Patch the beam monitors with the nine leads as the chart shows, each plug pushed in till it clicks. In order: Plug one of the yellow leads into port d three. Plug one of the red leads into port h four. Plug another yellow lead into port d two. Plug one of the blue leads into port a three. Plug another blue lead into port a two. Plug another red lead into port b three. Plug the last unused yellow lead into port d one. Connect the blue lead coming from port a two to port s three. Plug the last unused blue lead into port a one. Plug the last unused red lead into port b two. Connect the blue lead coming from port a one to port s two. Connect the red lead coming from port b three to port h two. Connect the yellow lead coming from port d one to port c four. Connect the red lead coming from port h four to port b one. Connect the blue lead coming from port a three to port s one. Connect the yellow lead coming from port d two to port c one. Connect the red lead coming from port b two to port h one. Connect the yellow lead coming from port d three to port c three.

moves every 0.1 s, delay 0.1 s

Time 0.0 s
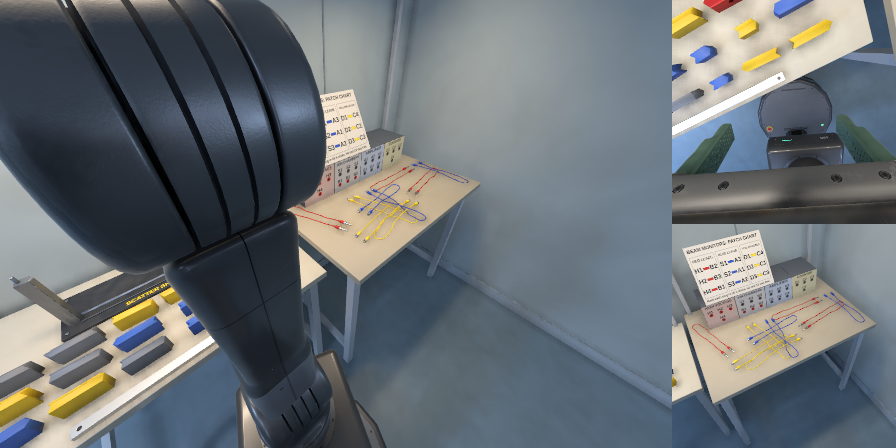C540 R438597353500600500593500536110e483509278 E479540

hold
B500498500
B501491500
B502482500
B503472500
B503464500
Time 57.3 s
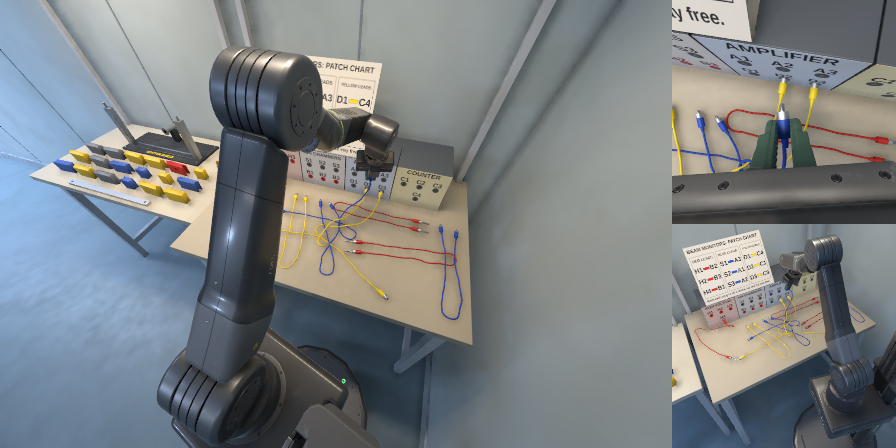C550 R534629412506592540599501485013e482531324 E443550

R521522513501513499500
R512530512501508499500
R505530508
R501524504
R500516501500500500500
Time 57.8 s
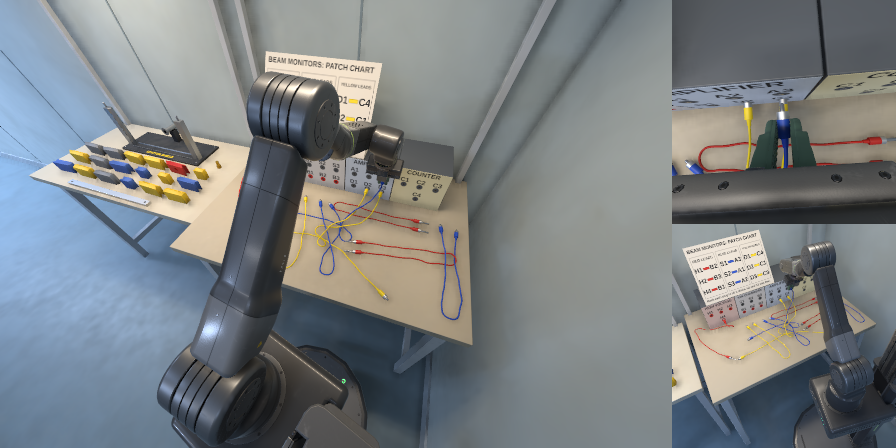C550 R543642418513591539595500468013e486540332 E443550

R499507500
hold
R499499499
hold
hold
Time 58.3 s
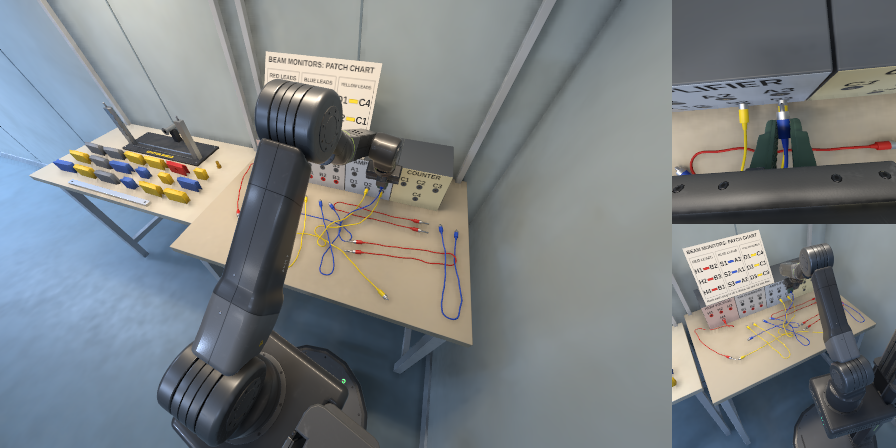C550 R543645418513591539595500468013e486541333 E443550

hold
R499499502
R499500504501501500500
R500500505
R501499505
R501499505
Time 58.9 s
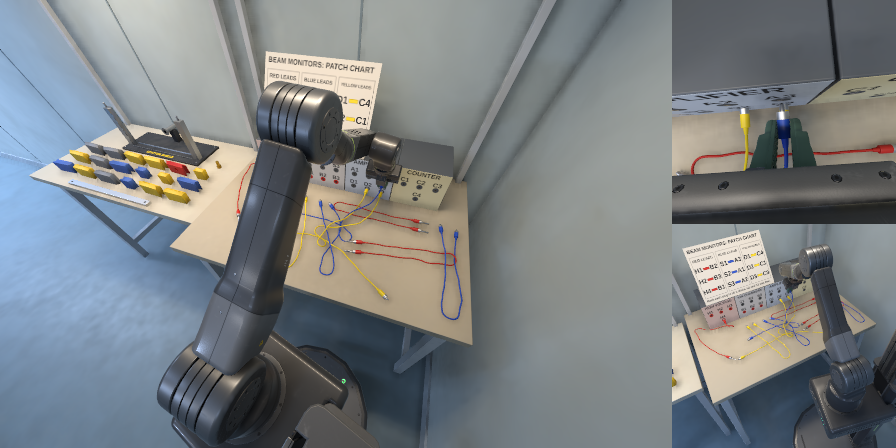C550 R543645420513591539595500467013e487542334 E443550

R501499505
R502499506
R502500507
R502500508
R503500509
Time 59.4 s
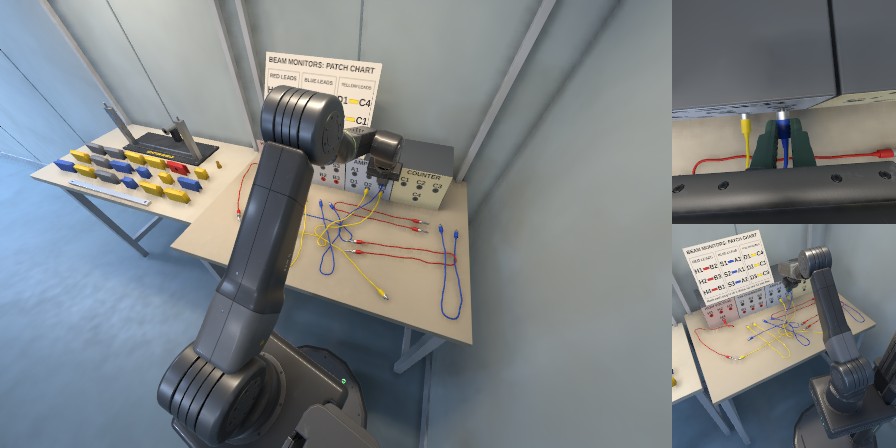C550 R544645423513591539595500467013e488544337 E443550

R503500509
hold
hold
R501499503
R500499500501500499517
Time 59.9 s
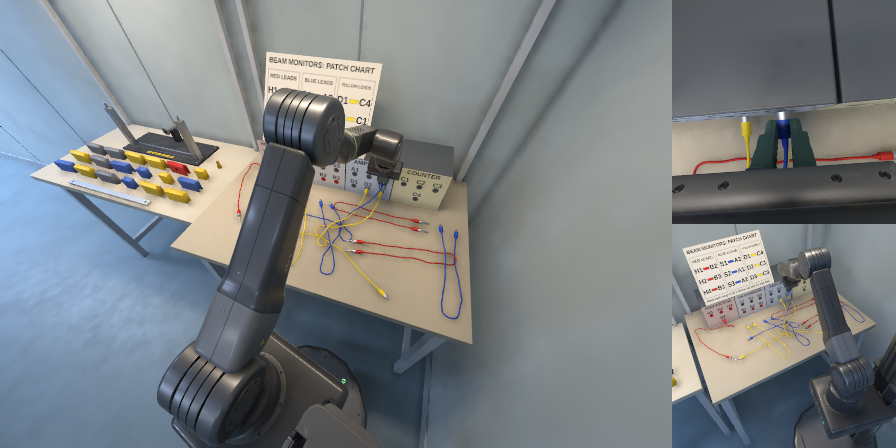C550 R544645423513591538595501468013e488545337 E443550

R499499499
hold
hold
R499497498
R498491495
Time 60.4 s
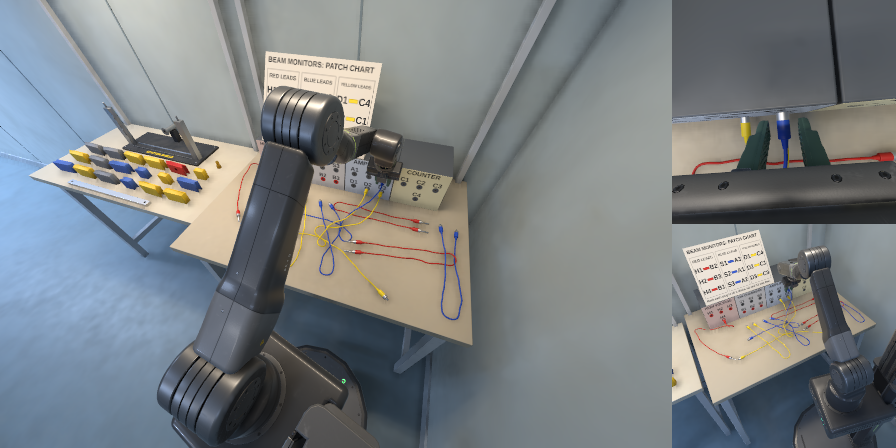C550 R544644422513591539595500468030e487544336 E443550

R495484490
R489477485500499500500
R481476483500498500500
R468489486500494500500
R455504490500489500500
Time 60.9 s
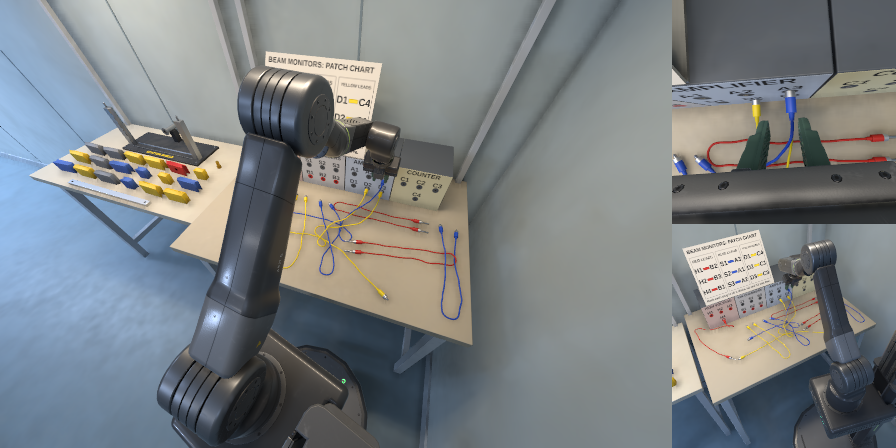C550 R535635416512591540596500472030e481534328 E443550

R447513493500486500500
R442516494500484500500
R440517494499483500500
R440517493499484500500
R442517494500484501500
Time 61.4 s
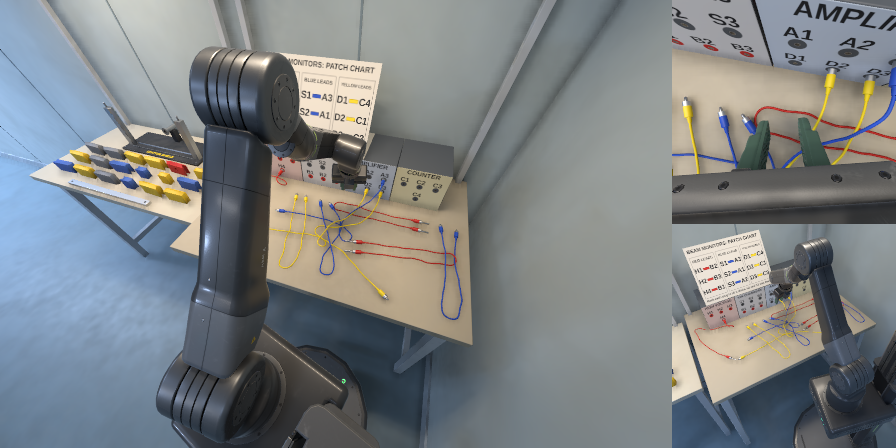C550 R505644412500591541600499501030e470529327 E443550

R447518495500485501500
R459520499500488500500
R472522503500492500500
R485519504500496501500
R494513504
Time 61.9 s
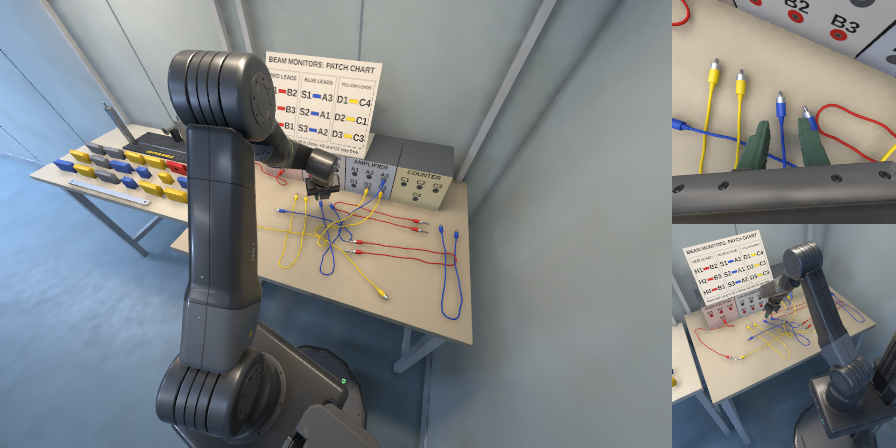C550 R485655413492591540598500520030e464532332 E443550

R499506501
hold
hold
R500505501500501500496
R499510503500502499500
R499514505499504499500
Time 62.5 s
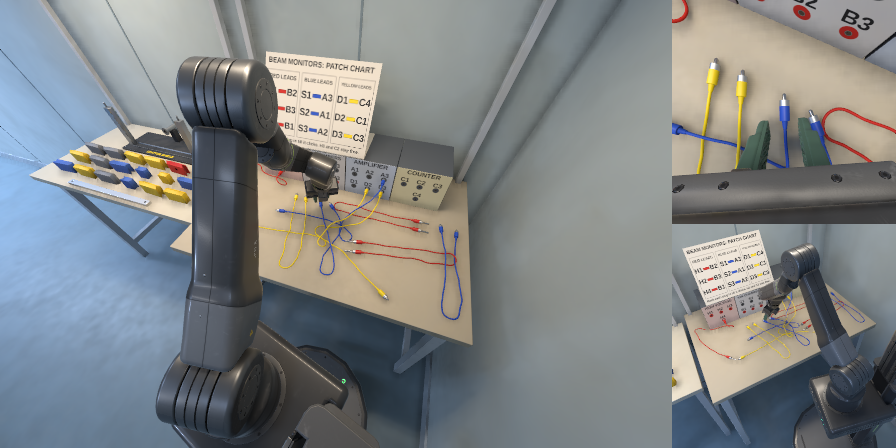C550 R485659414492591540598500519030e464535335 E443550

R499515506499504500500
R498515506
R499512505
R499508502
R499504501500501500474
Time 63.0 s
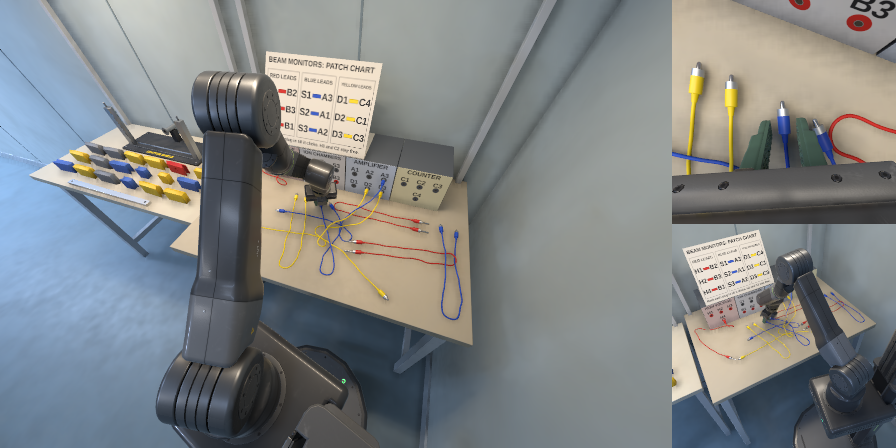C550 R484667417494592539599500515026e464540340 E443550

R499502500
R500501500
hold
R500499499
R501493496
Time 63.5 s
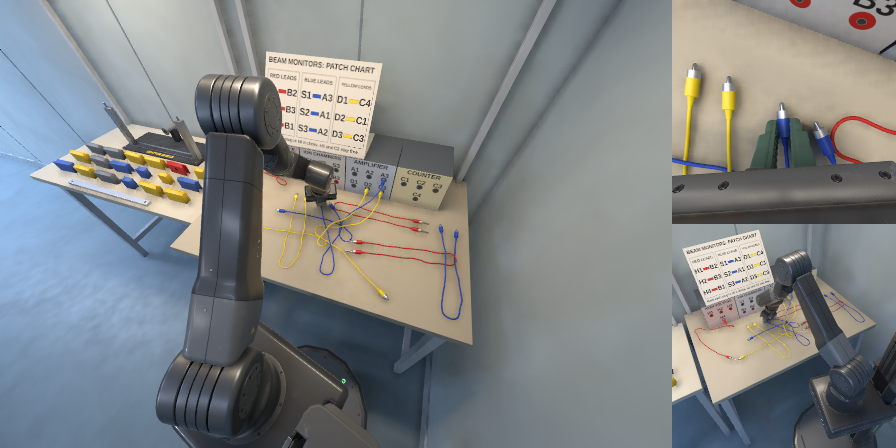C550 R484667417494592539599500514012e463541341 E443550

R503483493
R509468490
R516457488
R529457492500506500500
R541463497501513500500
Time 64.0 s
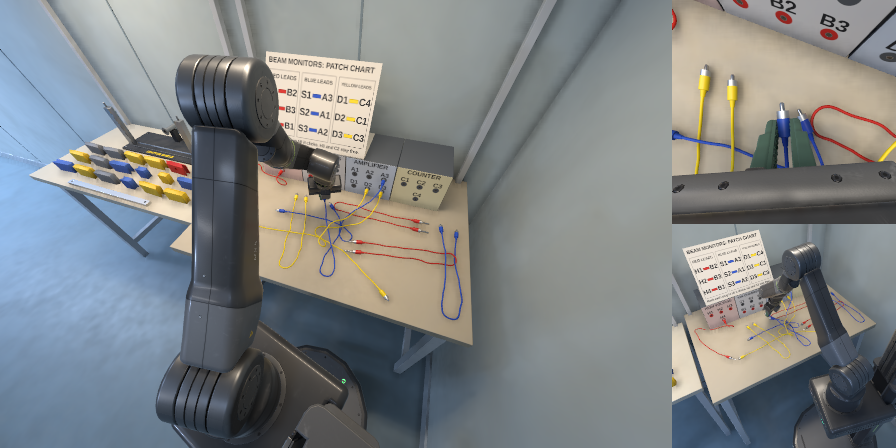C550 R492650413496592540599500510012e466531330 E443550

R550476501501518500500
R554487502500521499500
R554496504500522499500
R550500506501520499500
R539502512501513499500
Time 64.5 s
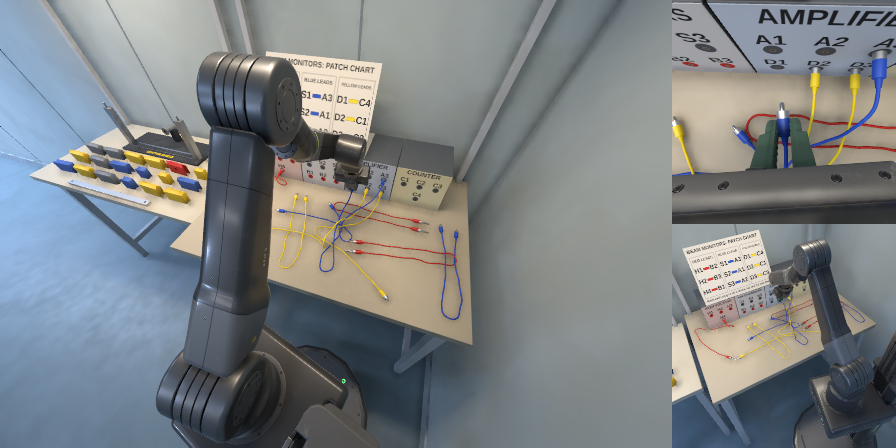C550 R520644415511591539596500473012e475533330 E443550

R527501518501506499500
R515501517
R507500512500501500500
R502499506
R500499502
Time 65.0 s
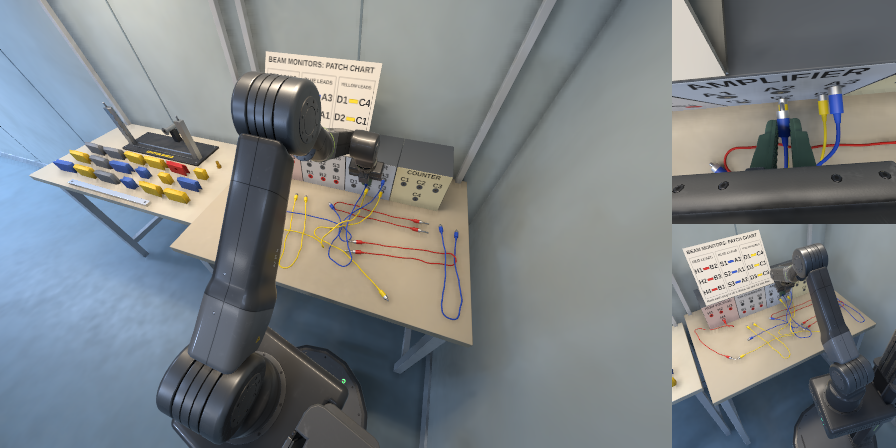C550 R529644422513591539595500468012e479539335 E443550

hold
hold
hold
hold
hold
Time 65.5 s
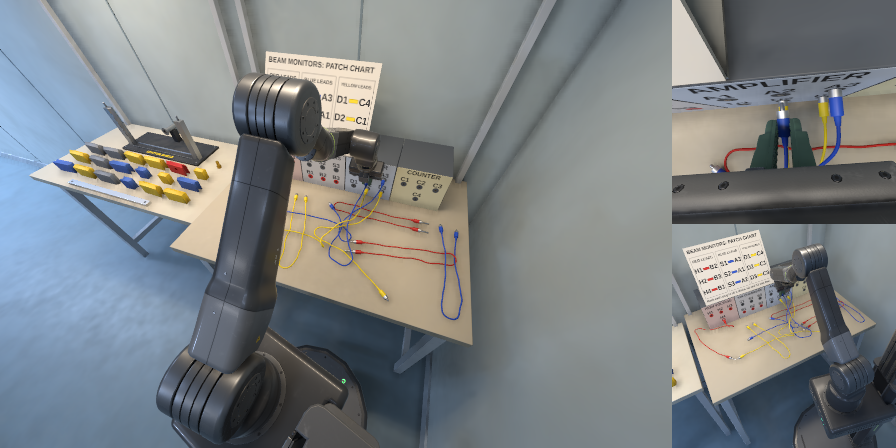C550 R529644423513591539595500468012e479539335 E443550

hold
R500499500
R500498502
R500498504
R501499504
R501500504
R501499505
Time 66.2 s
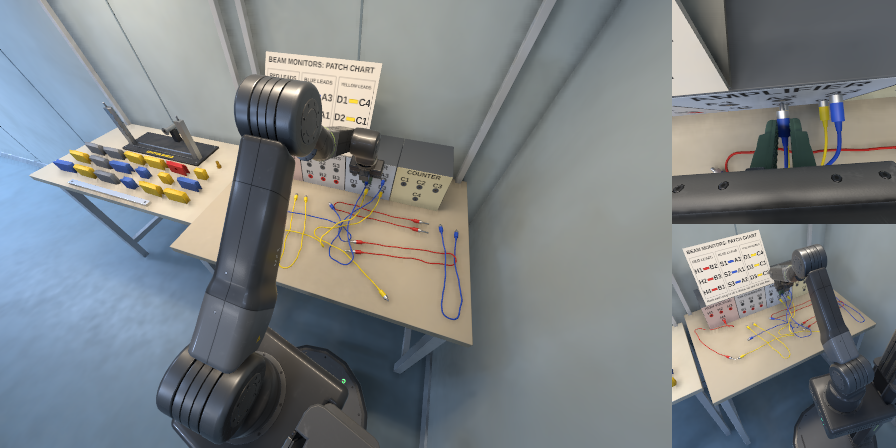C550 R529644425513591539595500468012e479540336 E443550

R501499506
R502499506
R502499507
R503499509
R503499510
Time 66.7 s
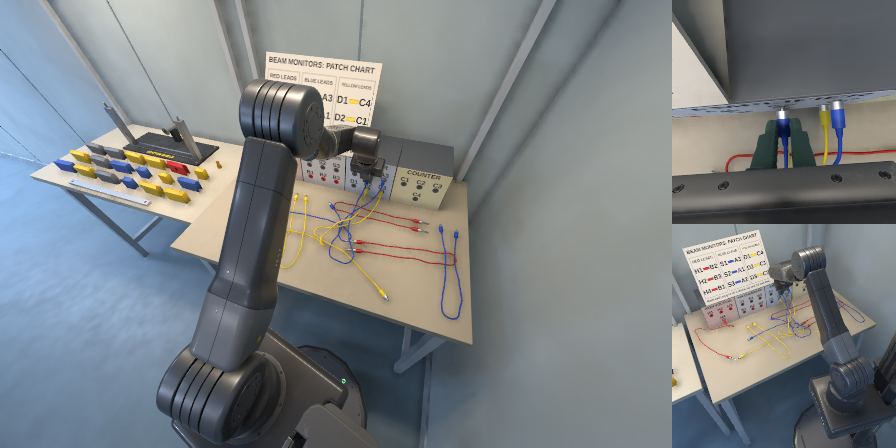C550 R530644427513592537595500468012e480543338 E443550

hold
hold
R501499503
R500499500502500499518
R499499499
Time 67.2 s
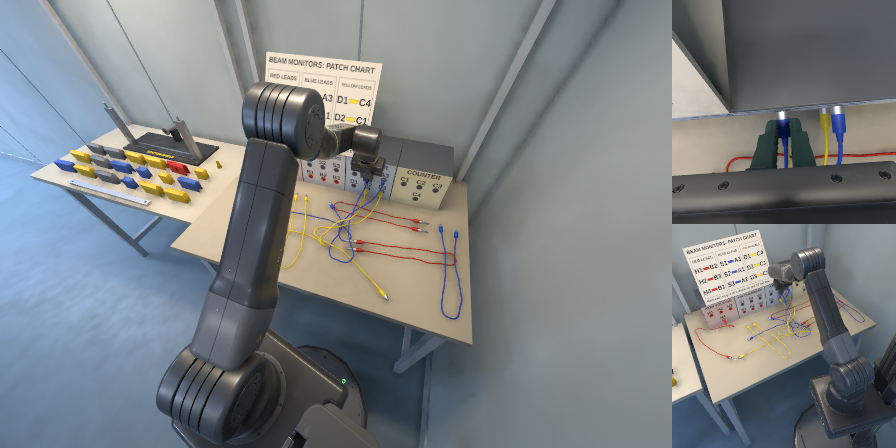C550 R530644427513592537595500468012e480543338 E443550

hold
hold
R499499499500500500500
hold
R499498498
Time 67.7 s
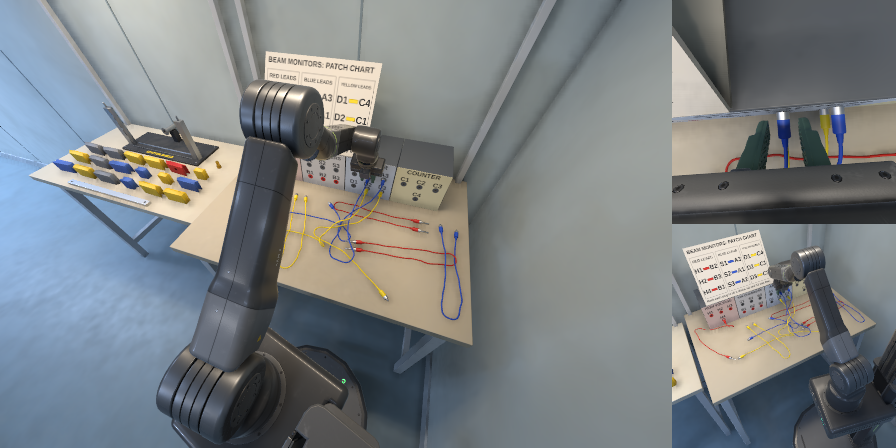C550 R530644427513592538595500468030e480542338 E443550

R499492494
R499485489
R503480479500504500500
R509480472500509500500
R516489471500518500500
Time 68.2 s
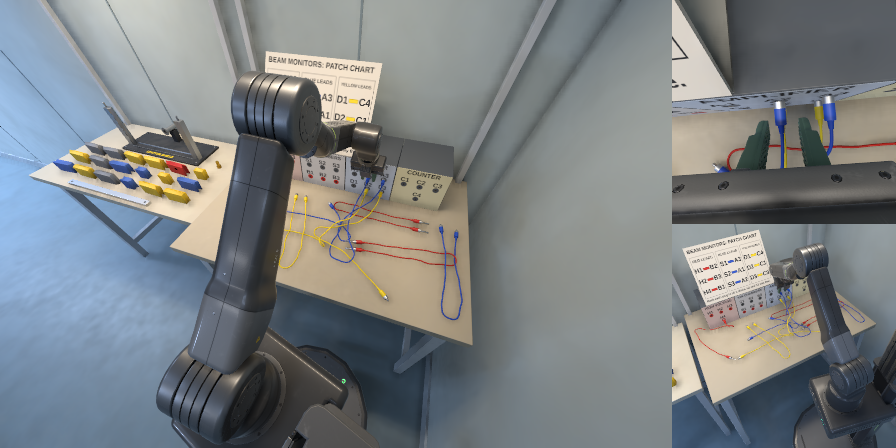C550 R531638420515592537593500464030e479535330 E443550

R522502474500526500500
R525509477500529500500
R525511478500530500500
R525511478500531499500
R524511477500531499500
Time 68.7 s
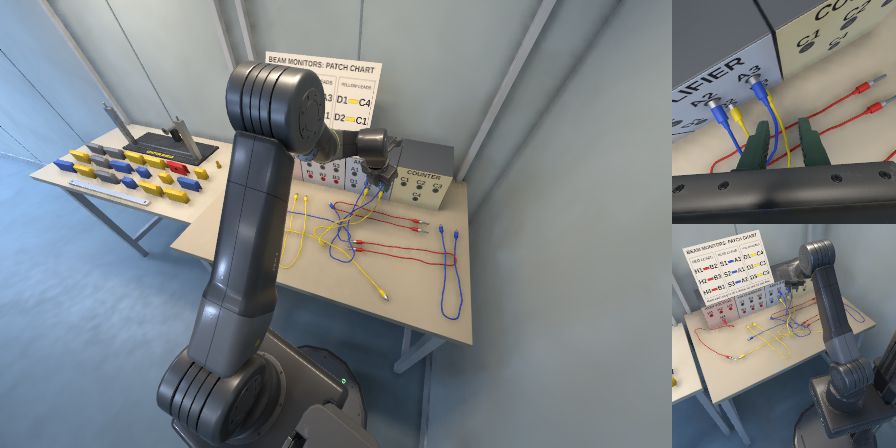C550 R544640407530592526564500423030e482535330 E443550

R524511477500530499500
R524511476500530500500
R524510477500531500500
R523511477500531499500
R521512478500529499500
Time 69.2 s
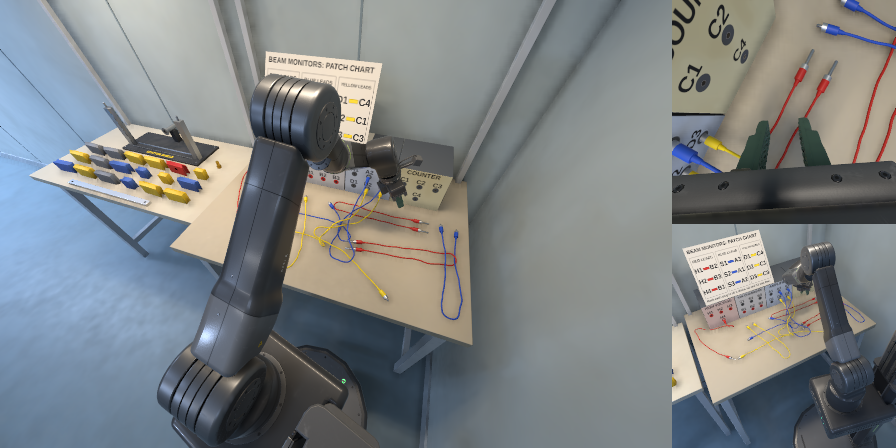C550 R557646395540592505511500401030e488541333 E443550

R519514480500527499500
R517515484500523499500
R514517487500517500500
R509515492500510500500
R506511495500505500500
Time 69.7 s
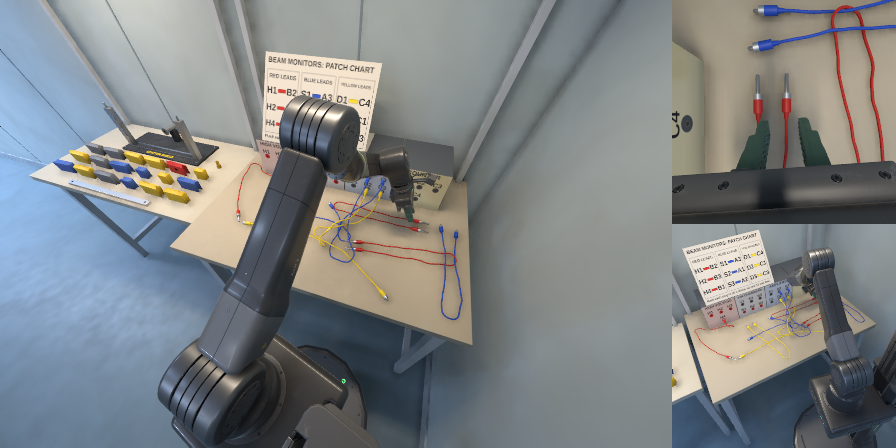C550 R567655386539591488470500405030e495549336 E443550

R502506498
R500501499
hold
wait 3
R498499500
hold
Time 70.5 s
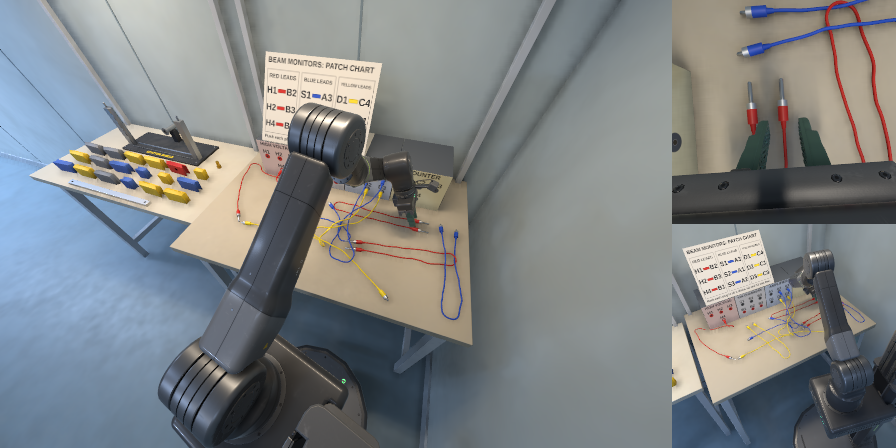C550 R568657385538591487467500406030e496551337 E443550

R498499500
hold
hold
hold
R502504499500500500496
R505509499500501500500
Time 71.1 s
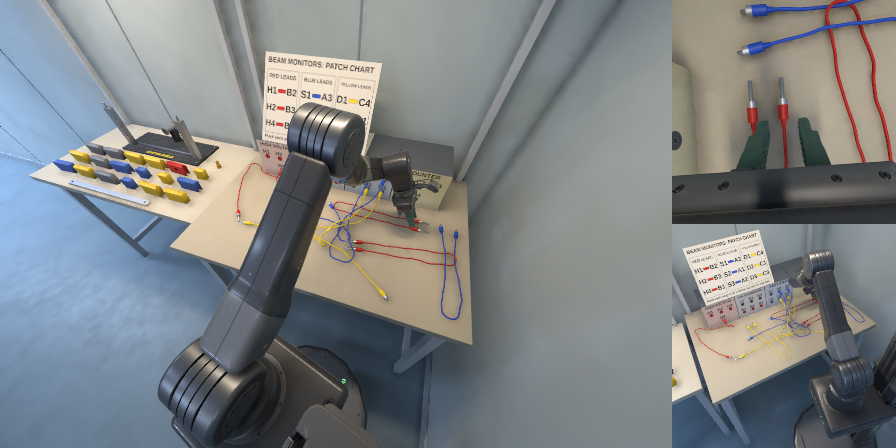C550 R568658386538591487467500406030e496551337 E443550

R508514498
R508516498500502499500
R506514497
R504512497
R503508498
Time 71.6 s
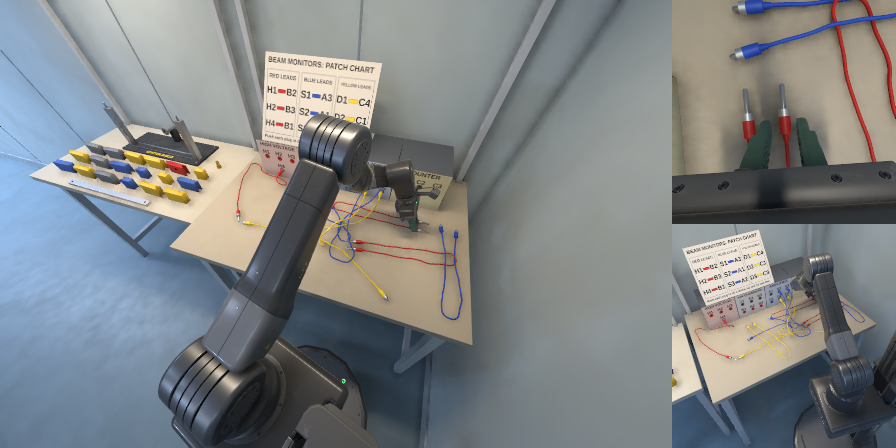C550 R572666385539591486465500406026e500557339 E443550

R502505499500500500474
R501502499
hold
hold
R499499499
R496493500
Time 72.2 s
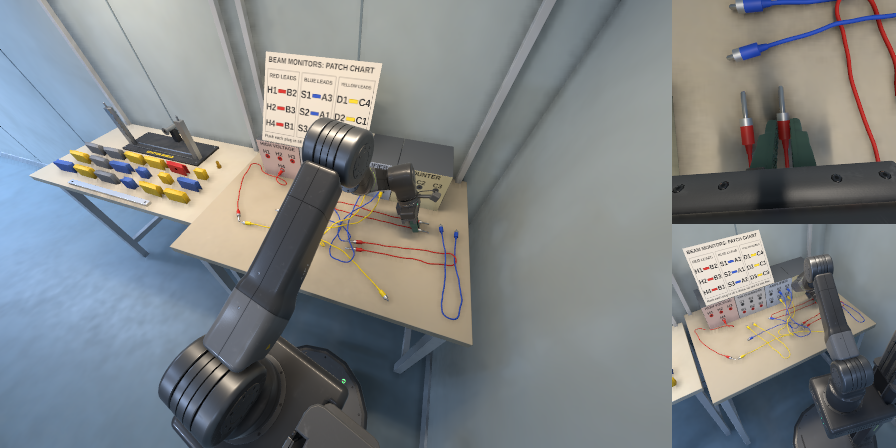C550 R573667384538591486465500406012e500558340 E443550

R491483503500499500500
R482469507500496500500
R474460511500491500500
R469458514500484500500
R467462516500478500500
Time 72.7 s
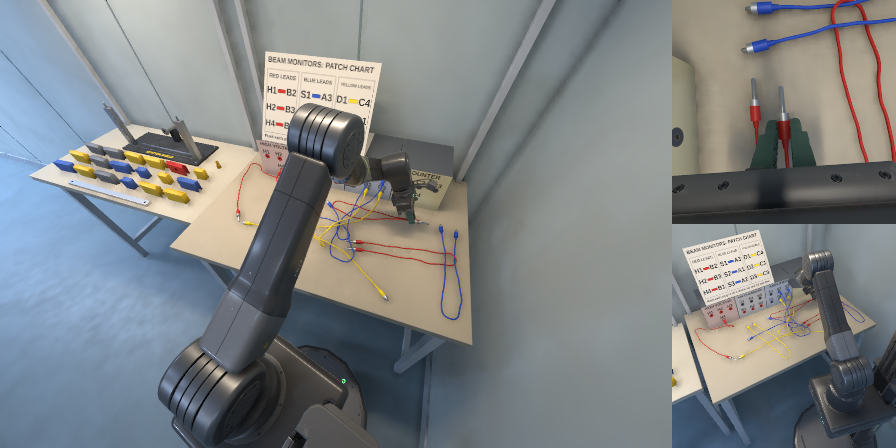C550 R565653388540591490475500403012e491546335 E443550

R464466518500475500500
R462470519500474500500
R459475520500474500500
R456481522500475501500
R454486523500474501500
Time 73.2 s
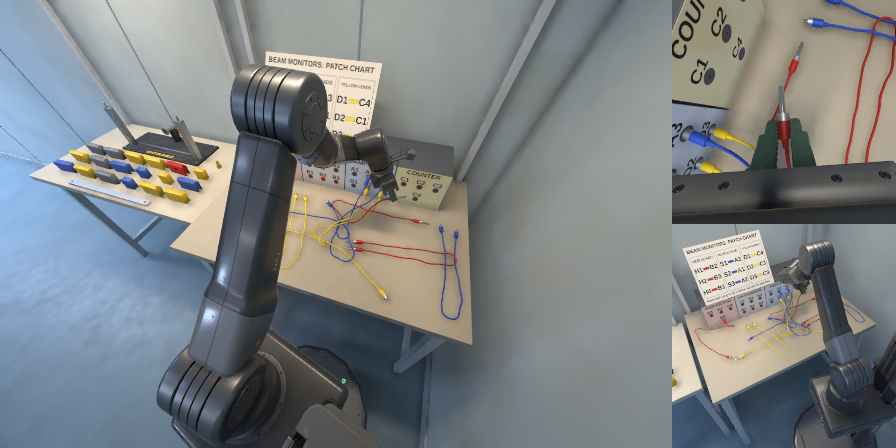C550 R544637399541591509522500403012e477533329 E443550

R453491523500474500500
R452495522500474500500
R452499522500474500500
R452503522500474501500
R452507523500474501500
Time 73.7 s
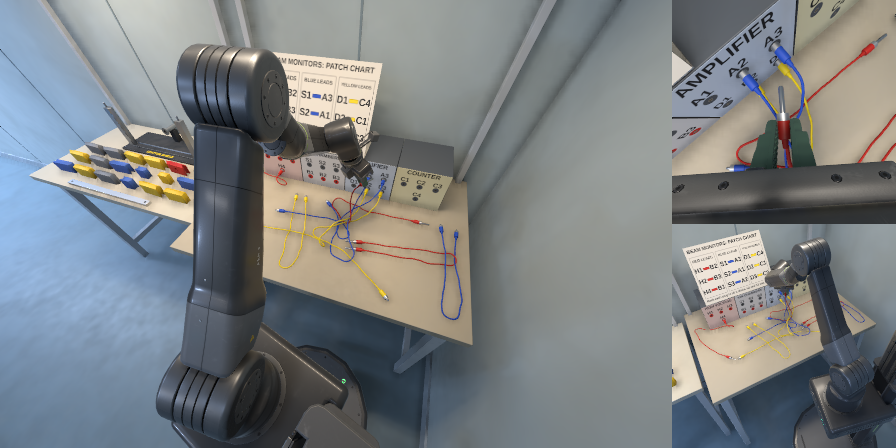C550 R519634412531591527566499425012e467529327 E443550

R454512523501474500500
R457518522501475500500
R467528521500478501500
R478535521500482501500
R489537516500489500500
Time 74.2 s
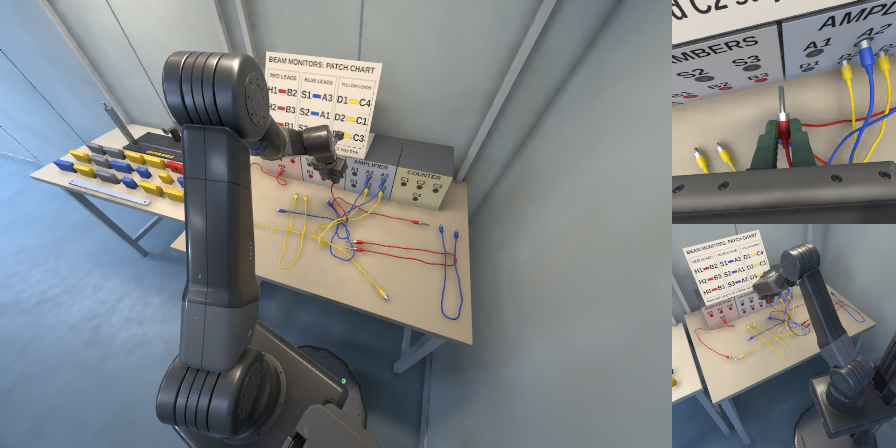C550 R497645424516591538592500462012e462536336 E443550

R497533509
R500524503
R501515501
R500506500
hold
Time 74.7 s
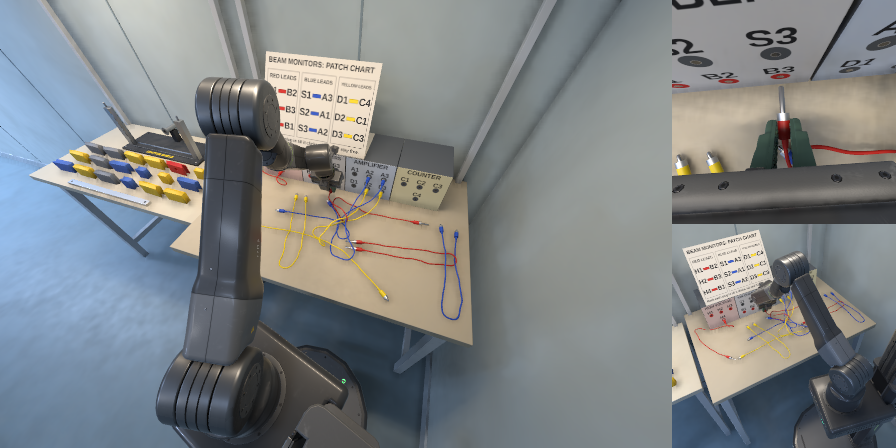C550 R495659428514591539595500468012e462543343 E443550

R500499499
hold
hold
hold
hold
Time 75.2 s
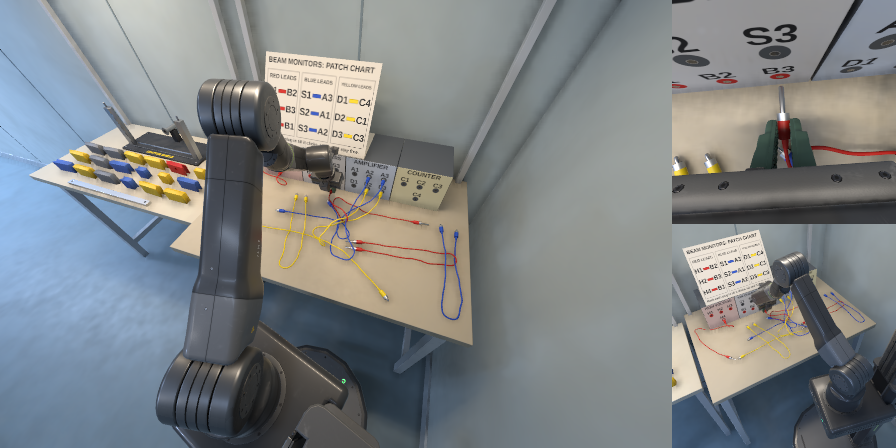C550 R495659429514591539595500468012e462543343 E443550

R501499498
hold
R500499499
hold
hold
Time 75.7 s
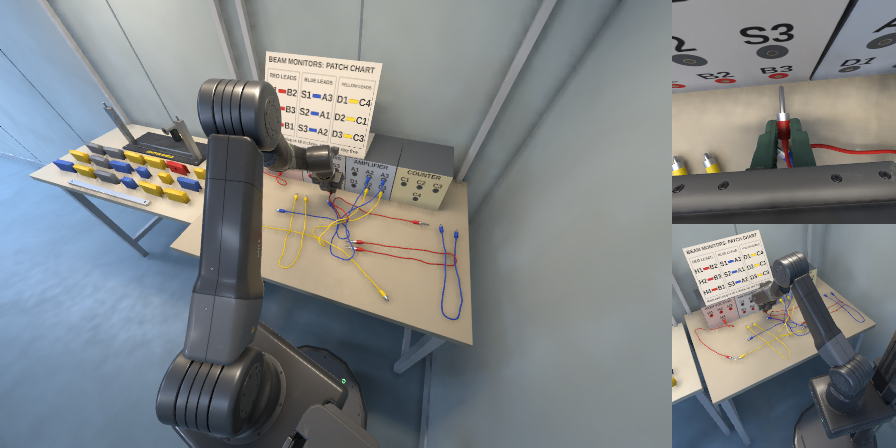C550 R496659428514591539595500468012e463543343 E443550

hold
R500499500
R500498502500499500500
R501498504
R501499505
R501500504
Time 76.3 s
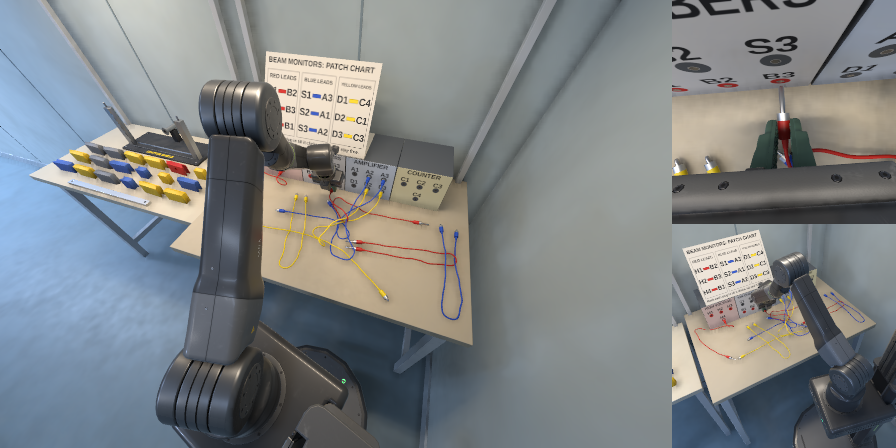C550 R496659430513591539595500469012e463544343 E443550

R501499504
R502499504
R502499504
R502499505
R502499505
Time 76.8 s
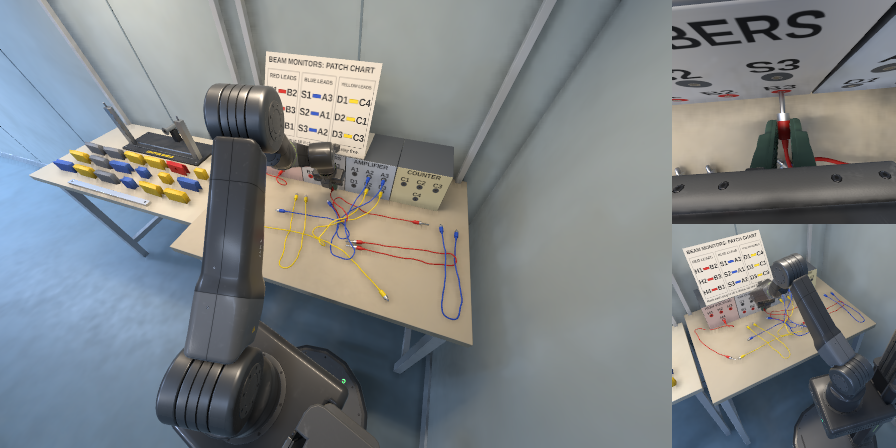C550 R497659433513591539595500469012e463546345 E443550

R502499505
R502499506
R502499506
R502499505
R502499506
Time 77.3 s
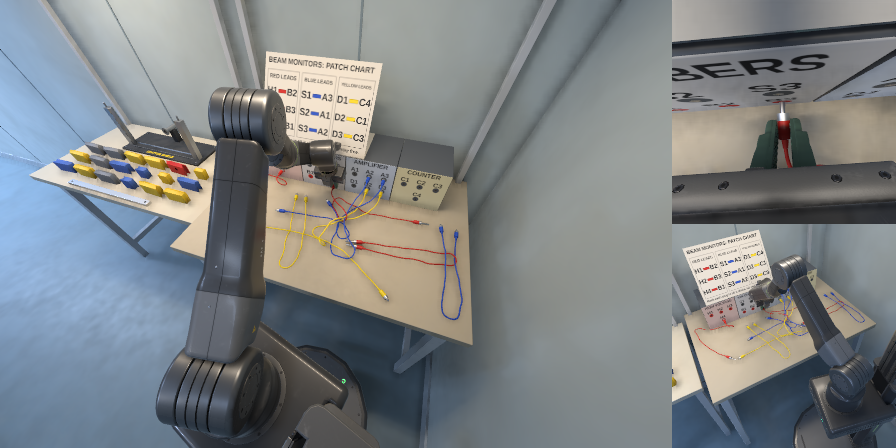C550 R498659436513592538595500469012e464547346 E443550

R502499508
R503499509
R503499510
R503499508
R502499507
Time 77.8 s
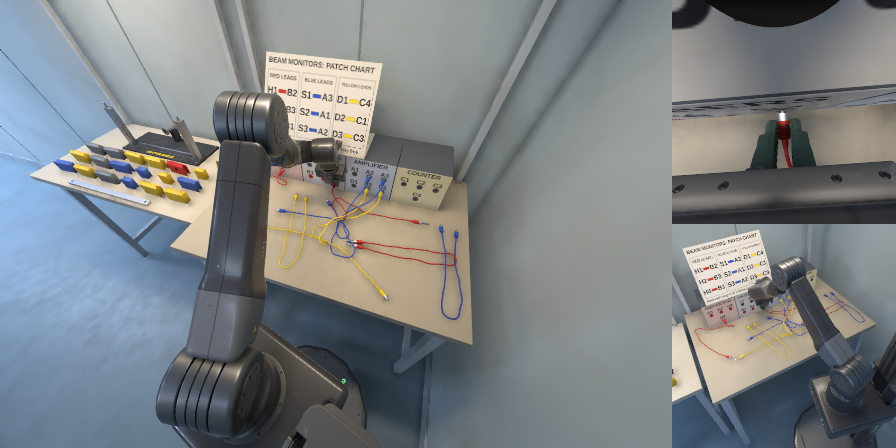C550 R499659438513592538595500469012e464549348 E443550

hold
hold
hold
hold
hold
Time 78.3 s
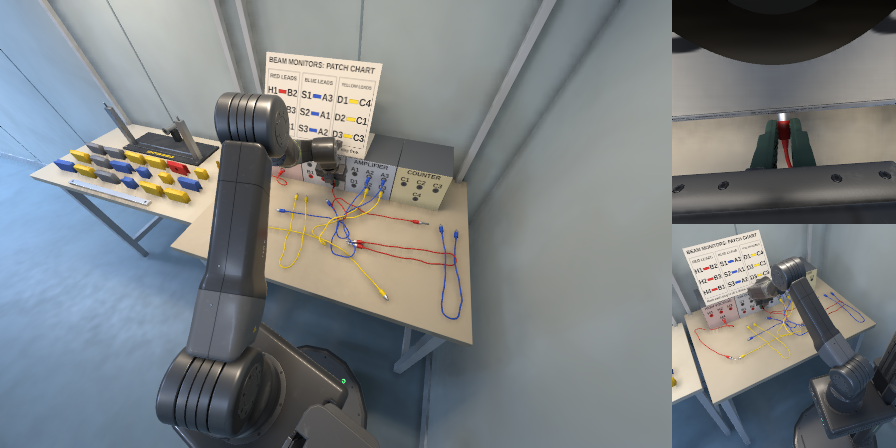C550 R499659439513592537595500469012e465550348 E443550

R500499502
R499499500501500500518
R499499499
hold
hold
hold
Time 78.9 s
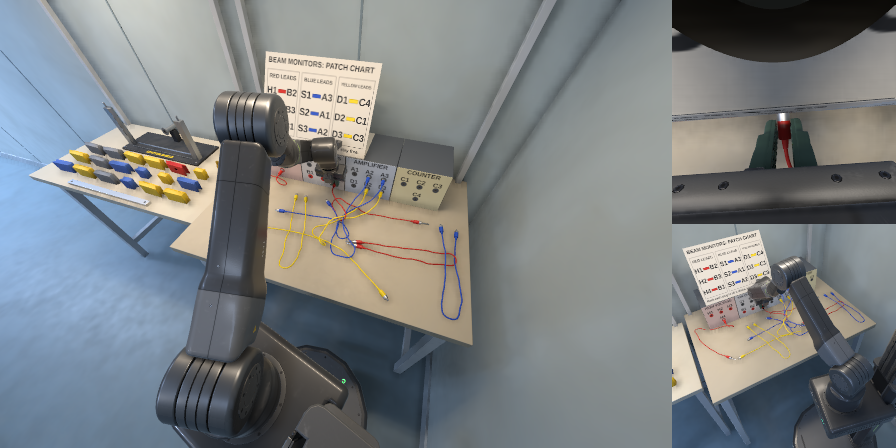C550 R498659438513592538595500469031e464549347 E443550

hold
R500498498
R498492495
R495485490
R489476482500498500500
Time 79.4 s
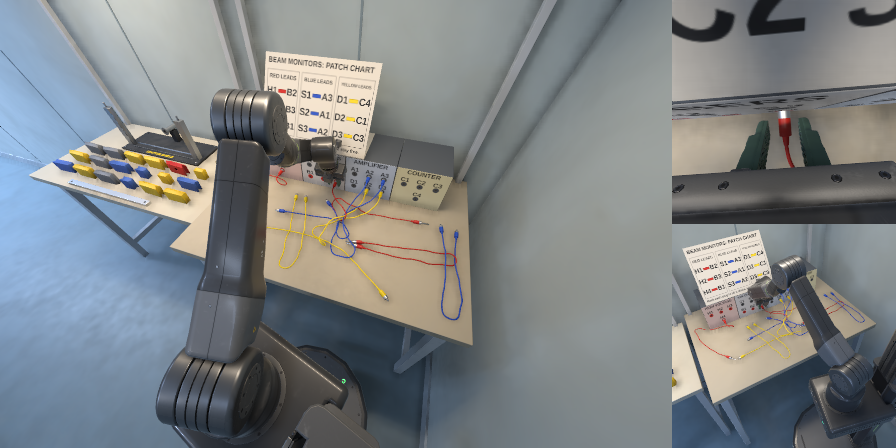C550 R497656436513592538595500469030e463546345 E443550

R481473476500495500500
R468482473500490500500
R457495473499487500500
R454502474499486500500
R457505477499486500500
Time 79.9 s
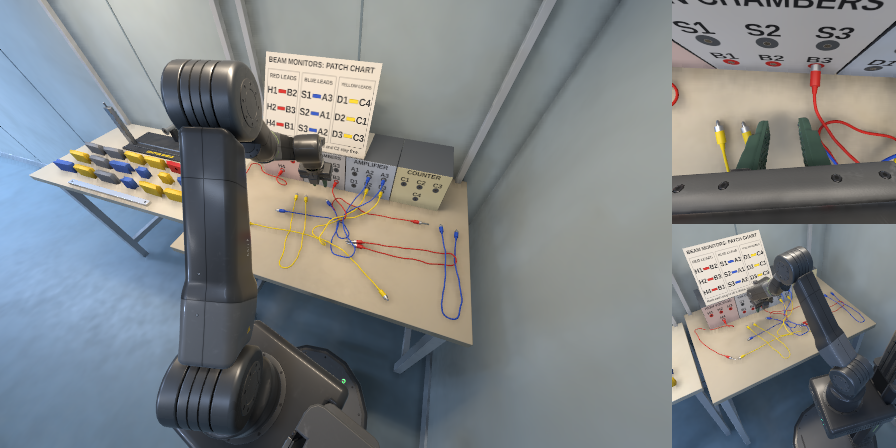C550 R480649423506592539599499487030e456533334 E443550

R466512485499489501500
R477517494499492501500
R488517499499495500500
R496512502500498500500
R499506501
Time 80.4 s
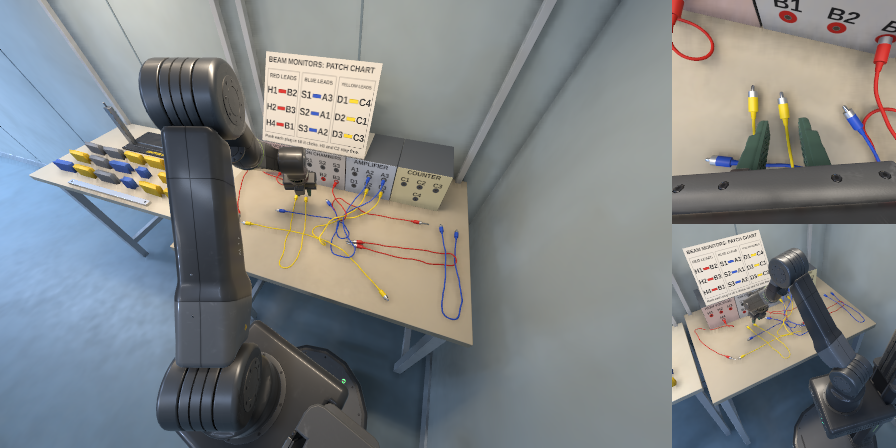C550 R469657420500592538600500500030e452535336 E443550

R500501500
hold
hold
R500504501500498500496
R501510503501497500500
R501514505502497500500
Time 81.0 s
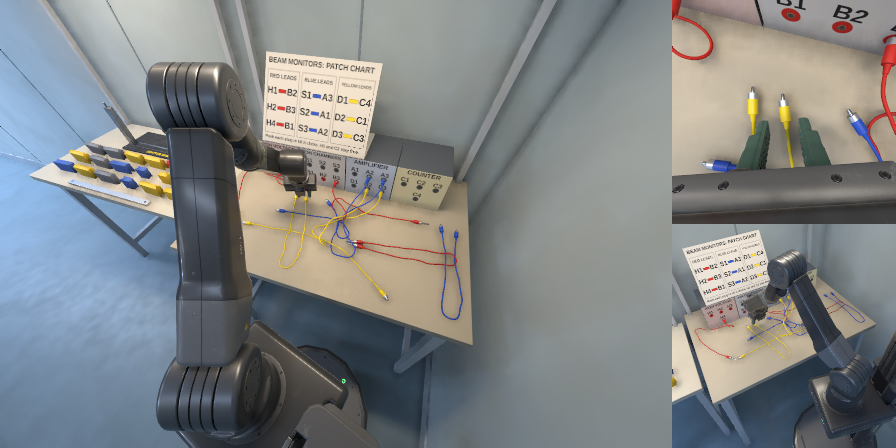C550 R469660421499592539600500503030e452537338 E443550

R500515506502496500500
R500514505
R500512504
R500508503
R500505502500500500474
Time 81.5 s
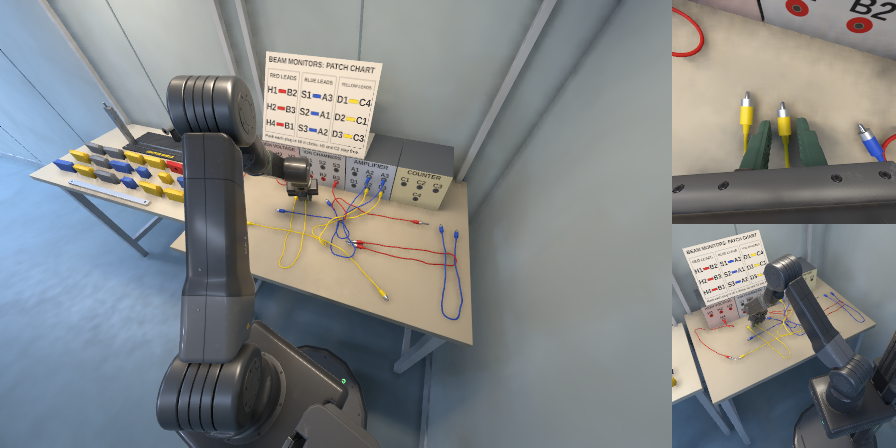C550 R469667424498591540600500506026e453542343 E443550

hold
hold
hold
R500498498
R501492496
R503482493
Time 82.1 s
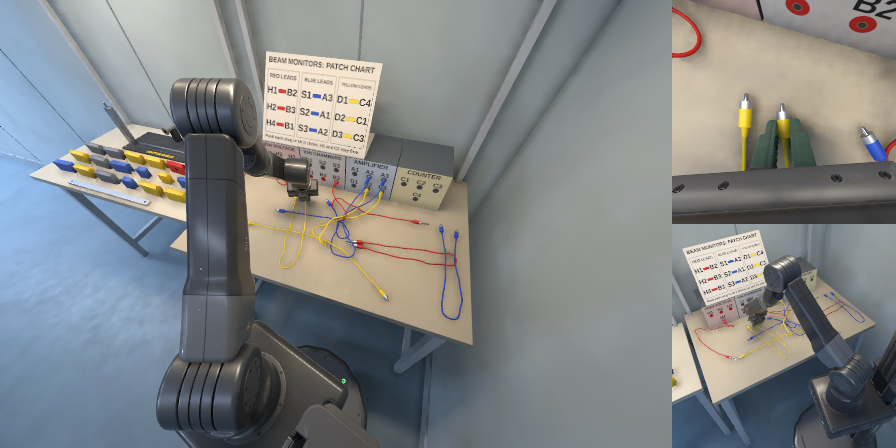C550 R469667424498592540600500506012e453542342 E443550

R509467489
R518457488500501500500
R532456493500504500500
R545463499500508500500
R554476502500512500500
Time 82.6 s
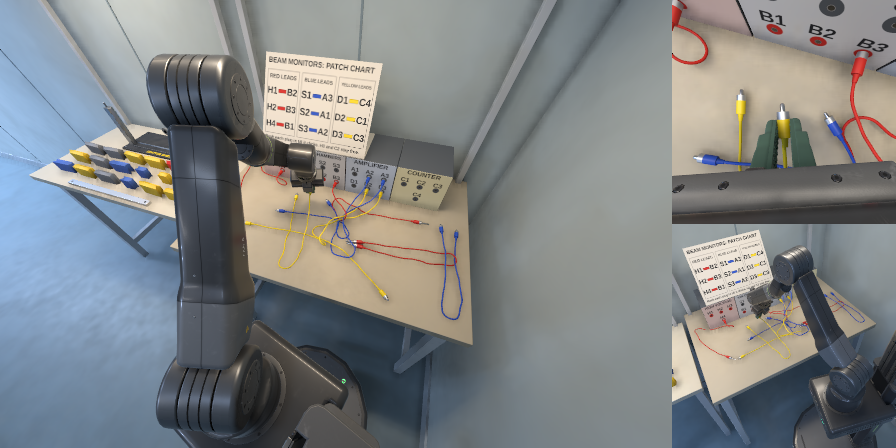C550 R480648420499591541600500502012e459531331 E443550

R558486503500515500500
R556493504500515500500
R551498505501513500500
R539511508501512499500
R527523511500510499500
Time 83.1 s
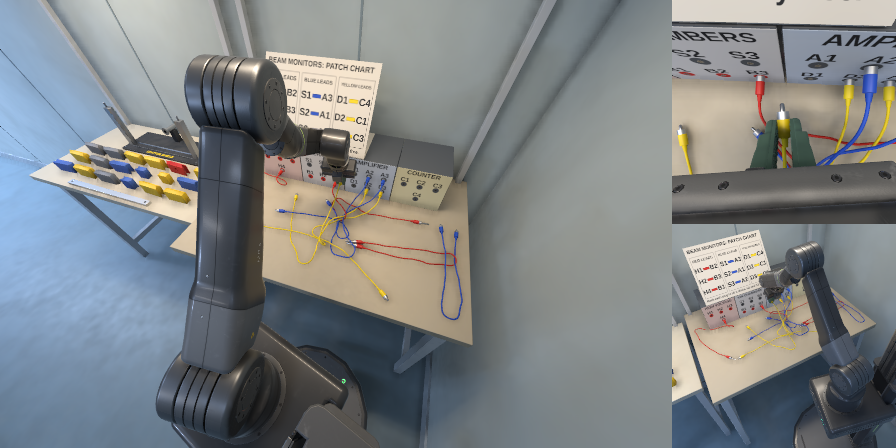C550 R509643423509591540597501477012e470535334 E443550

R514531511500506499500
R506531508501503499500
R501524504
R500515501
R500507500
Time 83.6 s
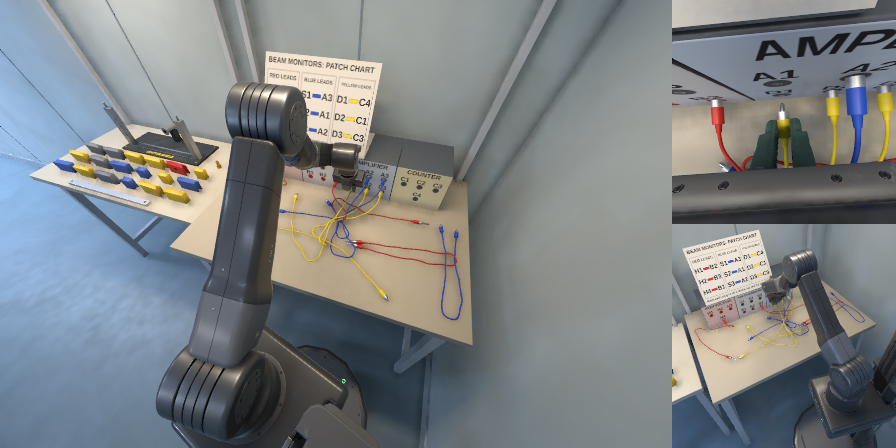C550 R515658427513591539595500468012e473545342 E443550

hold
hold
hold
hold
R500499500
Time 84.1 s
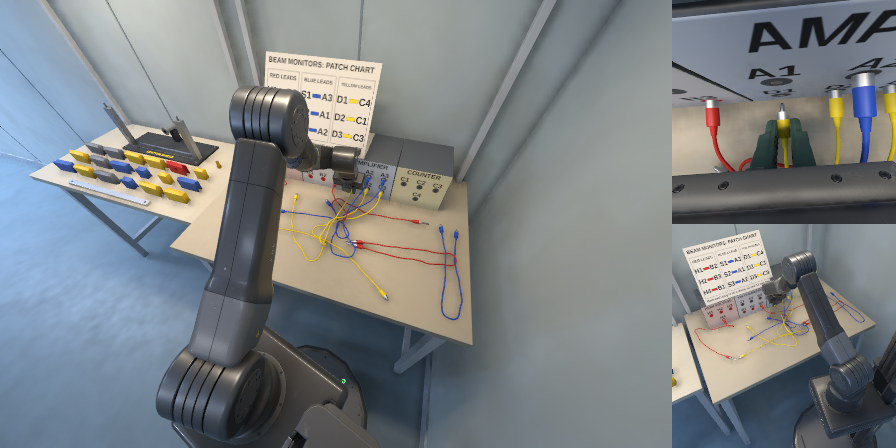C550 R515659427513591539595500469012e473545342 E443550

R500499502500501500500
R501500504
R501500505
R501499504
R501499504
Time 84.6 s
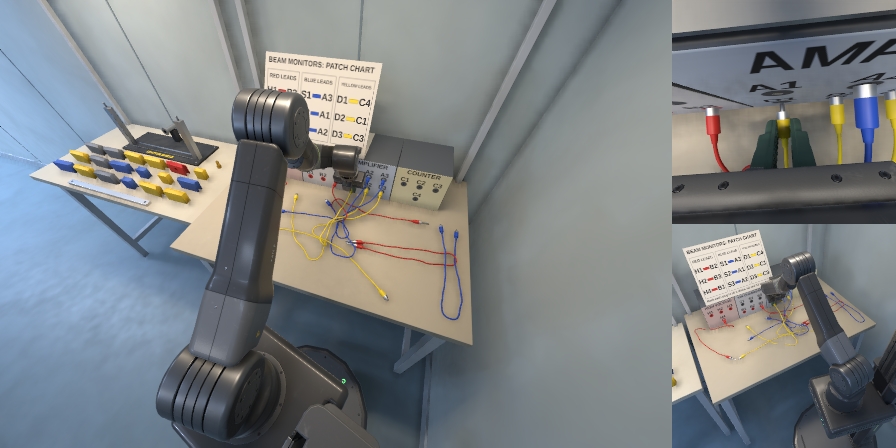C550 R516659430513591539595500468012e474547344 E443550

R502499505
R502499506
R502499507
R503499509
R503499510
